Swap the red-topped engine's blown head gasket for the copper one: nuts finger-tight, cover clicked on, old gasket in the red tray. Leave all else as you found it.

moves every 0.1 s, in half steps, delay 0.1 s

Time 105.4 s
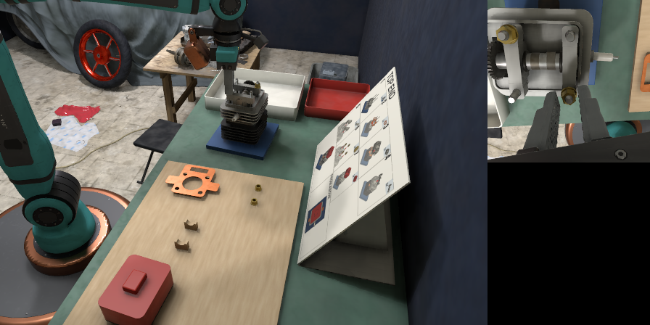C540 R490627476500600500491500400021

R498498498500558500500
R498498498500602500500
R498498500500630500500
R498498501500642500500
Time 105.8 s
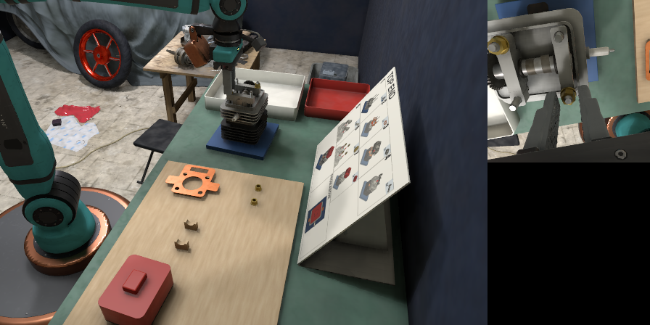C540 R490627476500600500467500405021

R498498501502646499500
R499498498502646499500
R498498499501646498500
R498498499500646500500
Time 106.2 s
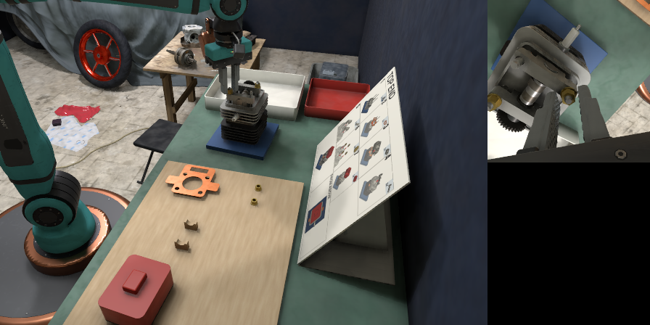C540 R490627476500600500406500467021

R498498500500646500500
R498496500500646500500
R498496500500646498500
R498496501499646498500
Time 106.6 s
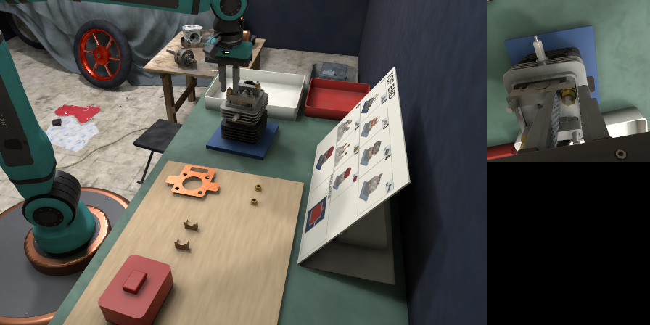C540 R490627476500600500407500536021

R497498499500646500500
R499498499500646500500
R498498499500646500500
R498498499501646498500
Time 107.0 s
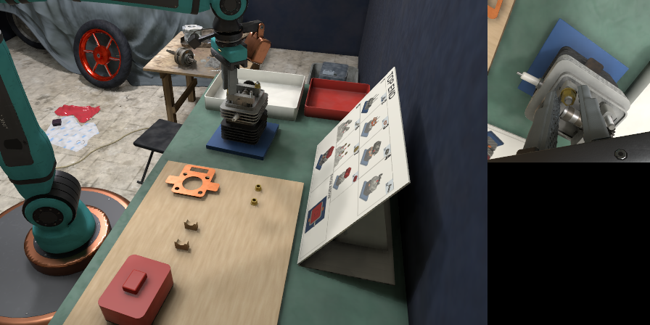C540 R490627476500600500462500593021

R498498500500646498500
R498498500500646498500
R498498500500646500500
R498498501500646500500
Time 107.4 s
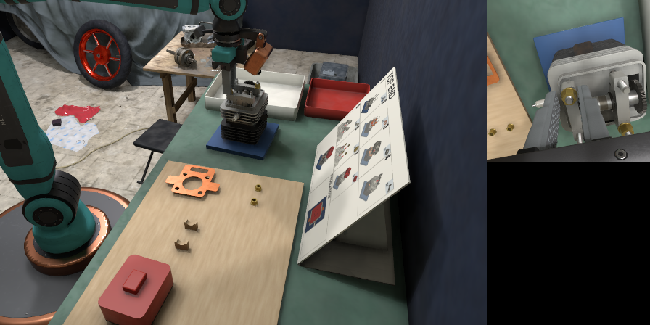C540 R490627476500600500541500591021

R497498500500646500500
R499498499500646500500
R498498499500646500500
R498498499500644500500
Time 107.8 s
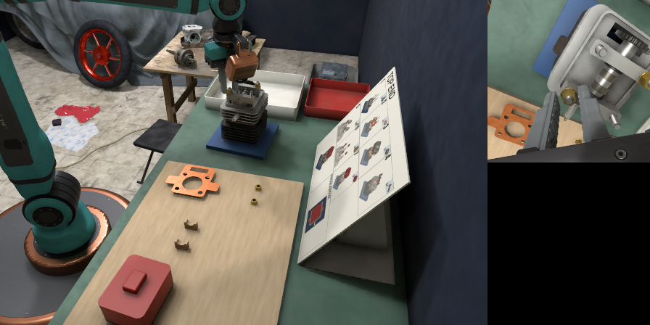C540 R490627476501600500595499533021

R498498500500636500500
R498498500500618500500
R498498501500578500500
R498498501501542502485
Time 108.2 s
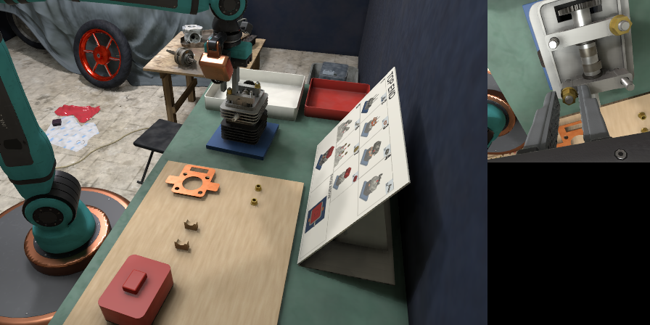C540 R490627476501600500591499458021

hold
hold
hold
R497498500500488500500
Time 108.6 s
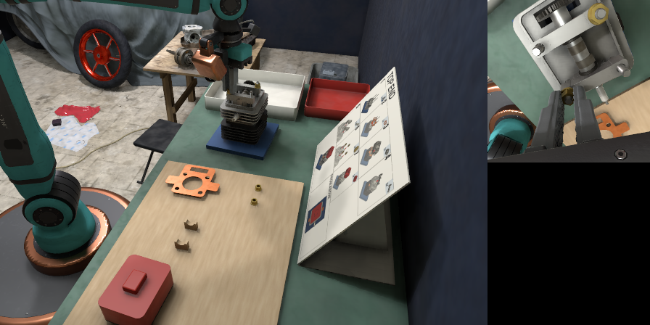C540 R490627476500600500581500442012

R497498500500450500500
R497498500500406500500
R497498499500374500500
R497498499500358500500
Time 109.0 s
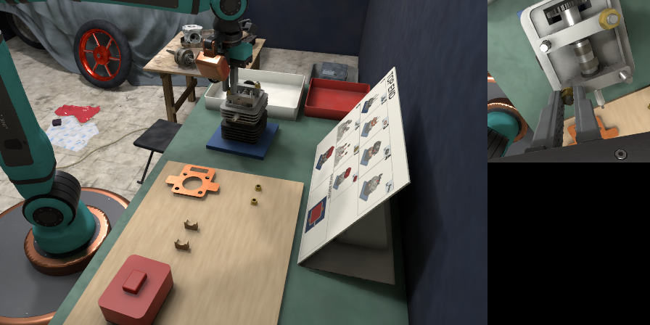C540 R490627476500600500592500460012

R498498500500354500500
R498498500500352500500
R498498500500352500500
R498496499500354500500
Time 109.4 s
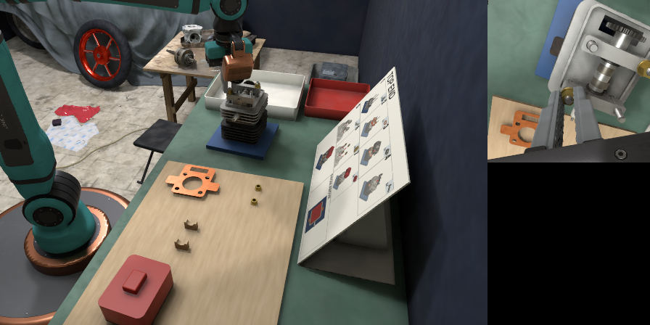C540 R490627476500600500593500537012

R497498501500354500500
R497498500500354500500
R497498499500354500500
R497498499500354500500
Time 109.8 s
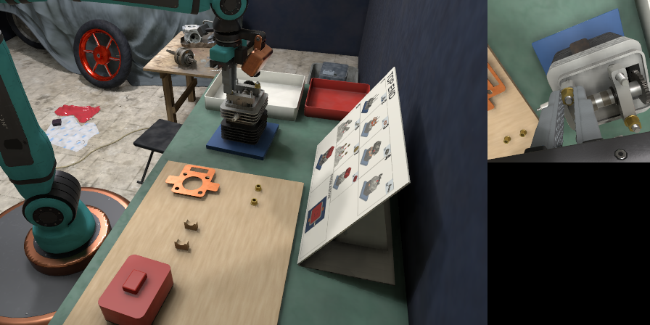C540 R490627476500600499537501593012

R498498500500354500500
R498498500500354500500
R498498500500354500500
R498498499502354501500
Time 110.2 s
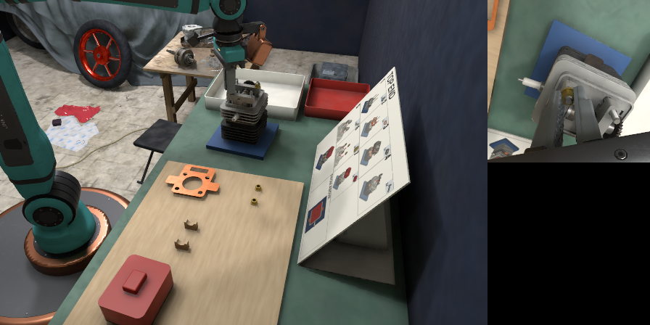C540 R490627476500600499458501591012

R497498500502354501500
R497498500500354500500
R497498499498354501500
R497498499498354501500
